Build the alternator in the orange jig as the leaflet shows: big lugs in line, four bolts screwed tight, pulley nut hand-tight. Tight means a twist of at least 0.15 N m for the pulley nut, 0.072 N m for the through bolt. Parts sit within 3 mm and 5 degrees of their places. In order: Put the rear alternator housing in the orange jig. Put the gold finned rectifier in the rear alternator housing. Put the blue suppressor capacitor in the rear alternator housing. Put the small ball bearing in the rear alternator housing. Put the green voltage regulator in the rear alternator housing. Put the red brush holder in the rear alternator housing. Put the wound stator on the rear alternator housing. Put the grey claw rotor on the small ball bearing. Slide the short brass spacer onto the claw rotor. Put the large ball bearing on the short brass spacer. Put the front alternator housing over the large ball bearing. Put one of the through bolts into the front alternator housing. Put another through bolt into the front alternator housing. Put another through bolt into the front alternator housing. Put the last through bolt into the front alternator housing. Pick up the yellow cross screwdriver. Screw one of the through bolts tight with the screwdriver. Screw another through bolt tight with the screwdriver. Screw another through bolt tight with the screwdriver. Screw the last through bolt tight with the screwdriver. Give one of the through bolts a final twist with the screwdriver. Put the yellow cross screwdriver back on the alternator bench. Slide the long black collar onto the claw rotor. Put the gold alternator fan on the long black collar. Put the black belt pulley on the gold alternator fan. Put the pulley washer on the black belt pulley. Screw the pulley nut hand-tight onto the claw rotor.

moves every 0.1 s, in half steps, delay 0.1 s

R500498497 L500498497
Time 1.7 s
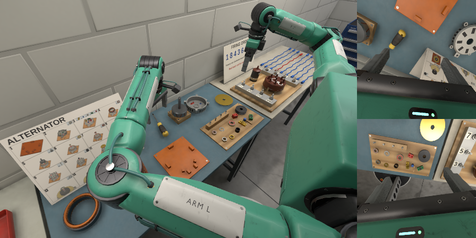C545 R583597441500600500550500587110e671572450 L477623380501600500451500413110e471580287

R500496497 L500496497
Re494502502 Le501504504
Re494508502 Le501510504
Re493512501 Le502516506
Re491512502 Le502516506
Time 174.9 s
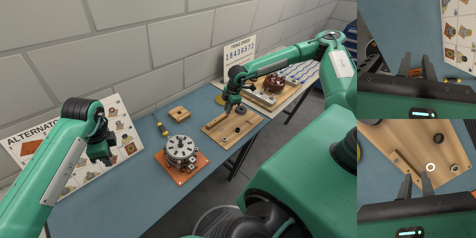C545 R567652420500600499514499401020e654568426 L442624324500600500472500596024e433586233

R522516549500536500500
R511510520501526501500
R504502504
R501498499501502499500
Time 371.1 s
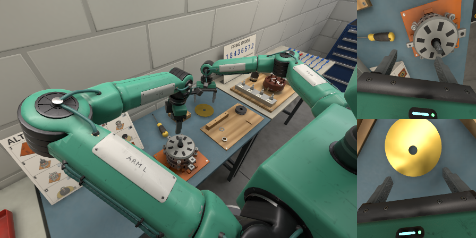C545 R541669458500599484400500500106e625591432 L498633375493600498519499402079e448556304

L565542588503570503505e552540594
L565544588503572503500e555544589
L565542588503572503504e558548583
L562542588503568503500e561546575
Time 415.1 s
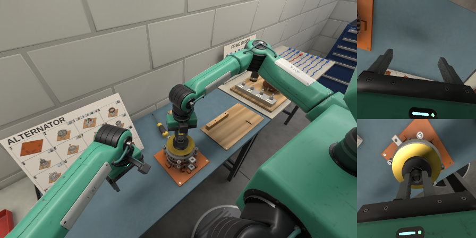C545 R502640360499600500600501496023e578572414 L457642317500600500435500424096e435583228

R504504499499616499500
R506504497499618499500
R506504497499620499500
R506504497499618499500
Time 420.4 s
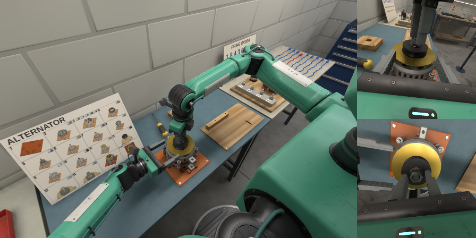C545 R502640360500600500539500592036e578579415 L493643350576509564565500424084e433599233

R503498500
hold
R503500500500510500500
R503502500500552500500e503490500
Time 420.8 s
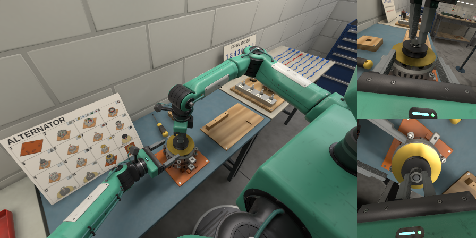C545 R502640360501600500510500599023e577580415 L493643351576509564565500424084e433599233

R503502500500596500500
R503504500500616500500
R503504500500618500500
R504504502500620500500 L503498500
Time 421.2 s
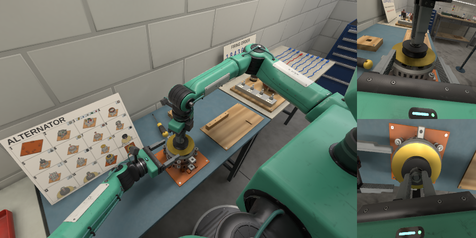C545 R502640360500600500571500570023e578577415 L493643350576509564565501424084e433599233

R504504502500618500500e499484496
R504504502500620500500
R506504500500618500500
R506504500499620499500e496482493
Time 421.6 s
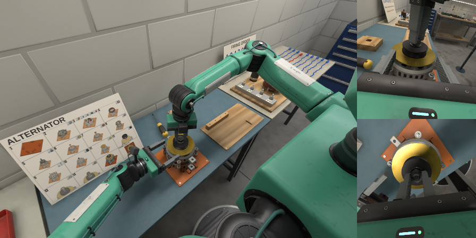C545 R502640360499600500600500491023e578573414 L493643350576509564565501424084e433599233

R506504500499620499500
R506504500500620497500
R506504500500620497500
R507504499499620499500e495478489
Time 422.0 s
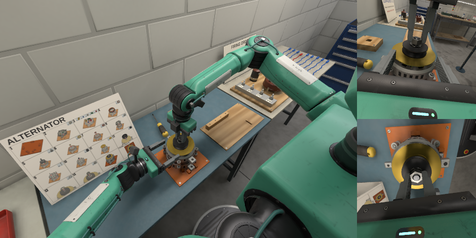C545 R501640360499600500557500418023e578568413 L493643351576509564565500424084e433599233

R507504499499620499500
R506504497500620497500
R506504497500620497500
R506504497499618499500e495472486
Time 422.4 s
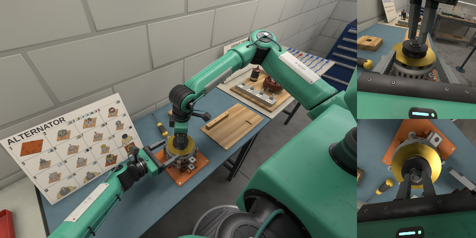C545 R501640360499600501484500401023e578563411 L493643351576509564565500424084e433599233

R506504497499618499500
R506504497499618499500
R506504497499620499500
R506504497497620497500
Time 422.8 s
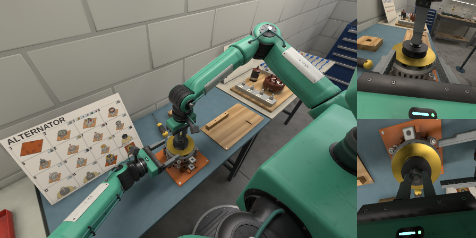C545 R501640360499600501415500448023e577557408 L493643351576509564565501424084e433599233

R506504497497620497500e493466476
R506504497499620499500
R506504497500608497500
R506504497500566497500
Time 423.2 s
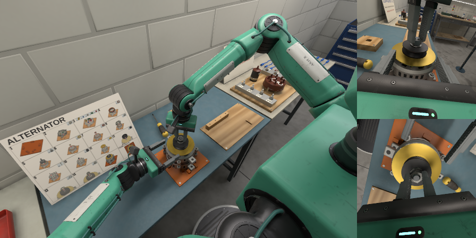C545 R501640360499600500405499533023e577549403 L493643351576509564565500424084e433599233

R506504497499524499500 L503498500
hold
hold
hold
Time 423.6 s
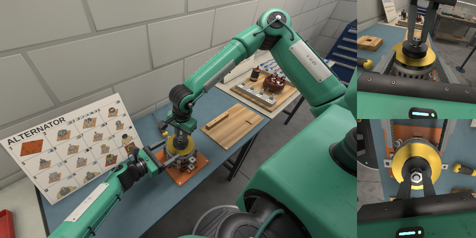C545 R502640360499600500419499559023e577546401 L493643351576509564565500424084e433599233

hold
L503498500
hold
hold
R503498500500500500500 L503498500
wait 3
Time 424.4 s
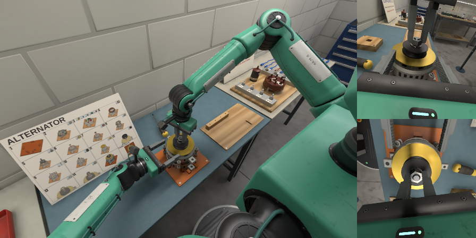C545 R501640360499600500419499559023e577546401 L493643351576509564565500424084e433599233

hold
R504498499500500500513
hold
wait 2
R501498499500478500500
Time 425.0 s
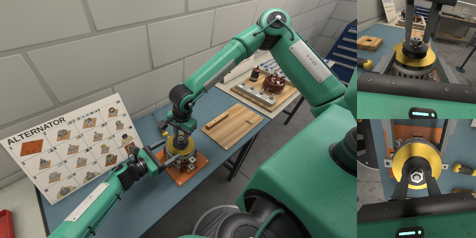C545 R502640360500600500419500559036e577546401 L493643351576509564565501424084e433599233

R503500497500432500500
R504500499500398500500
R504500499500384500500
R503498500500382500500
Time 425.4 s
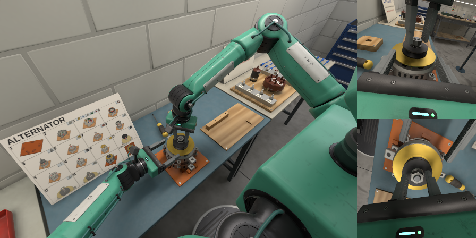C545 R502640360500600500400500509036e577552405 L493643351576509564565500424084e433599233

R503498500501382501500
R503498500500382503500
R503498500499382501500
R503500500500384500500e501528513
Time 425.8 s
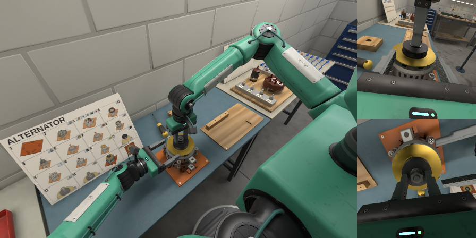C545 R502640360500600500422500437036e577558409 L493643351576509564565500424084e433599233

R504500499501384501500
R504498499500382503500
R503498500499380501500
R501498501501382501500
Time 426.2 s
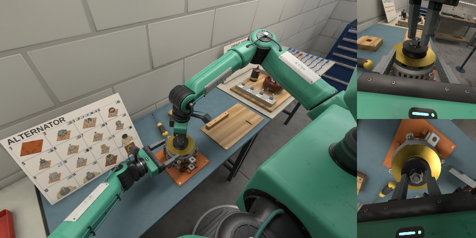C545 R502640360500600500509500400036e578566412 L493643351576509564565501424084e433599233

R503498500501382501500
R503498500501382501500e501520507
R503500500500382500500
R503498500500384500500
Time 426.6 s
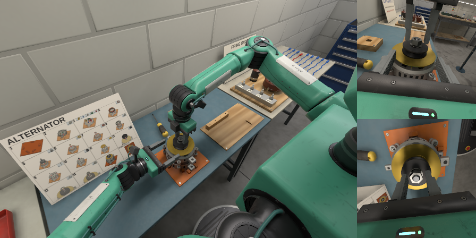C545 R502640360500600500582500443036e578571413 L493643351576509564565501424084e433599233

R503498500500384500500
R503500500500382500500
R501498499501382501500
R501498499501382501500e500512503
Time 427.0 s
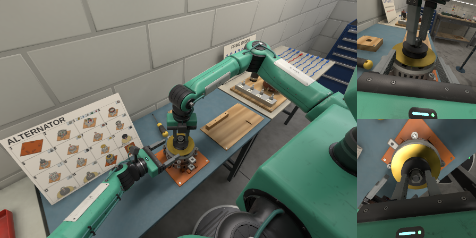C545 R502640360500600500599500515036e578575414 L493643351576509564565500424084e433599233

R501498499500382500500
R503498500500382500500
R504500499500382500500
R503500500501404501464
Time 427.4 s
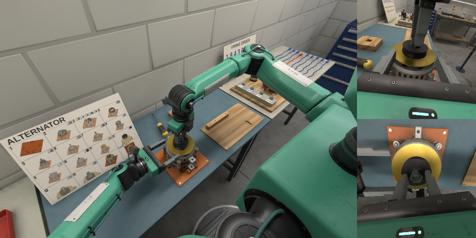C545 R502640360500600500542500591036e578579415 L493643351576509564565500424084e433599233

R501498499500450500500
R503498500500486500500
hold
R504498499500522500500
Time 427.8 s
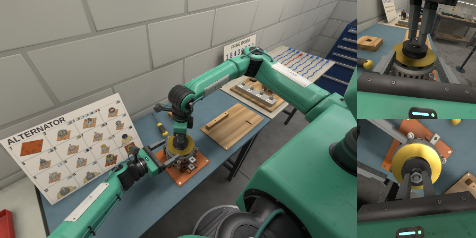C545 R502641360500600500510500600023e577580415 L493643351576509564565500424084e433599233

R504500499500568500500
R504502499500604500500e501486499
R504502499500616500500
R504502499499618499500
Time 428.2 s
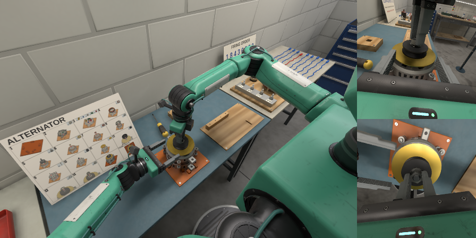C545 R502641360500600500560500580023e578577415 L493643351576509564565500424084e433599233

R503502500499618499500
R504502502500618500500e500484497
R506502500500618500500
R504502499500620500500
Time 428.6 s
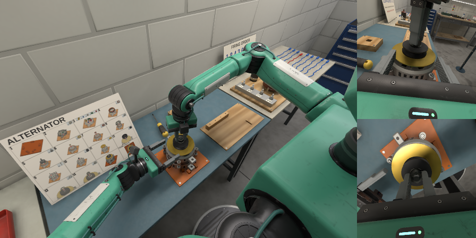C545 R502641360500600500600500506023e578574414 L493643351576509564565501424084e433599233

R504502499499618499500e500478494
R504502499499618499500
R504502499499620499500
R504502499499618499500
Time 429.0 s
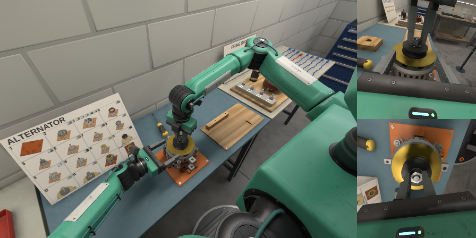C545 R502641360500600500576500435023e578570413 L493643351576509564565500424084e433599233

R506502497499618499500
R506502497499618499500
R506502497499620499500
R506502497499618499500e496472487
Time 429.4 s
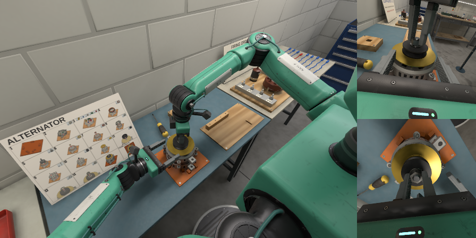C545 R502641360499600500499500400023e578566412 L493643351576509564565500424084e433599233

R506502497499618499500
R506502497499618499500
R506502497497618497500
R506502497497618497500
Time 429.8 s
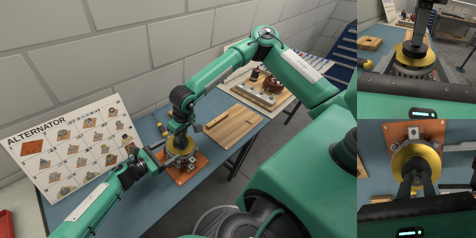C545 R502641360499600501423500436023e578559409 L493643351576509564565500424084e433599233

R506502497499620499500e493468479
R506502497500620497500
R506504497499618496500
R506504497499594499500
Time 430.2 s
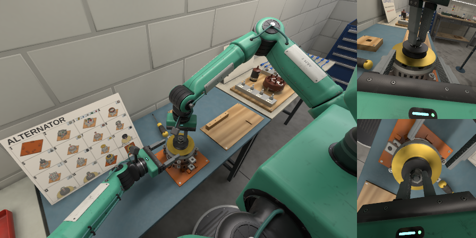C545 R502641360499600500402499519023e577552405 L493643351576509564565500424084e433599233

R506504497499550499500
hold
R504502499499502499500
hold
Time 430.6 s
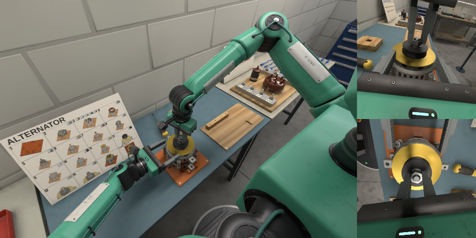C545 R501641360499600500419499559023e577548402 L493643351576509564565501424084e433599233

R503498500500500500500
hold
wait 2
R504498499500498500513
hold
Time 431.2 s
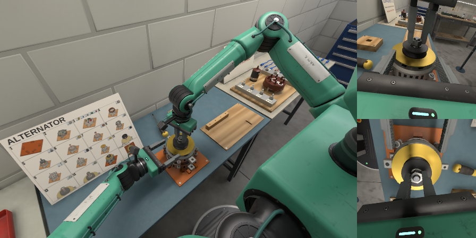C545 R501641360499600500419499559024e577548402 L493643351576509564565500424084e433599233

hold
hold
R503498500500486500500
R504498499500442500500
